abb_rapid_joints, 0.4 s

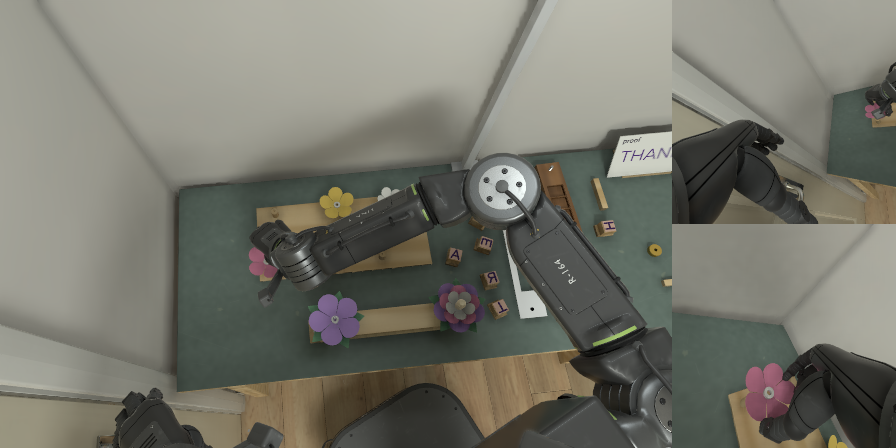R joints 97 6 -112 87 57 -60 86, 557 80 94, 1 1 -100, 98 19 1, 33, tips 12 7 104, 12 70 105, 5 37 59, -8 34 52, -18 33 47. L joints 27 137 14 137 117 -68 66, 329 269 388, 0 0 -100, -94 -34 0, 81, tips 13 10 103, 18 -89 104, 3 -90 105, -11 -90 102, -24 -88 86. Torso joints 706. Base. Camera 246 120 979, 32 -19 -93, -51 -86 0
T_ROB_R: MoveAbsJ [96.7,6.2,-111.9,87.5,57.3,-59.8,85.7], vmax, fine, tool0;
T_ROB_R: g_MoveTo 33.0;
T_ROB_R: Set_thumb [12.4,7.5,104.2];
T_ROB_R: Set_index [12.4,69.6,105.2];
T_ROB_R: Set_middle [5.2,36.6,58.6];
T_ROB_R: Set_ring [-7.9,33.8,52.1];
T_ROB_R: Set_little [-18.0,33.1,46.9];
T_ROB_L: MoveAbsJ [26.8,136.5,13.8,136.8,117.0,-68.2,66.3], vmax, fine, tool0;
T_ROB_L: g_MoveTo 80.6;
T_ROB_L: Set_thumb [12.6,10.4,103.3];
T_ROB_L: Set_index [17.7,-89.1,104.2];
T_ROB_L: Set_middle [3.4,-89.5,105.2];
T_ROB_L: Set_ring [-10.6,-90.1,102.1];
T_ROB_L: Set_little [-23.7,-87.9,85.7];
Set_torso [705.5];
Set_base [0.0,0.0,0.0];

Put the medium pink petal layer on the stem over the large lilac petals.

T_ROB_R: MoveAbsJ [104.5,14.8,-109.1,110.9,57.6,-68.5,95.7], vmax, fine, tool0;
T_ROB_R: g_MoveTo 18.5;
T_ROB_R: Set_thumb [12.6,12.2,104.1];
T_ROB_R: Set_index [12.6,65.7,105.1];
T_ROB_R: Set_middle [5.2,36.6,58.5];
T_ROB_R: Set_ring [-8.0,33.9,52.0];
T_ROB_R: Set_little [-17.8,33.1,46.8];
T_ROB_L: MoveAbsJ [26.8,136.5,13.8,136.7,117.1,-68.3,66.2], vmax, fine, tool0;
Set_base [0.0,0.1,0.0];
